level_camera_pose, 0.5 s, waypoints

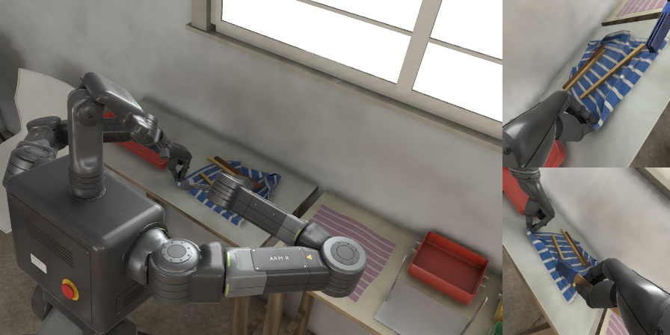R 13 883 896, 8 98 16, 22 -17 96, 0, tips 30 49 121, 25 59 127, 6 46 123, -10 43 56, -22 42 51. L -164 955 1081, -4 100 -6, -85 -7 -52, 0, tips 16 -41 125, 27 -49 125, 5 -46 126, -10 -43 56, -22 -42 51. Base. Camera 1757, 4 64 77, 100 -7 0
R503721474508598516522483596000t500500500i500500500m500500500r500500500l500500500 L459739520496600494415493448000t500500500i500500500m500500500r500500500l500500500 B500500500

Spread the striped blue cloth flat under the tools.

Rt492528483i493470486m500498500r500500501l501499500 L453739517494599492414491450000t503470485i492513494m499513492 B500499500
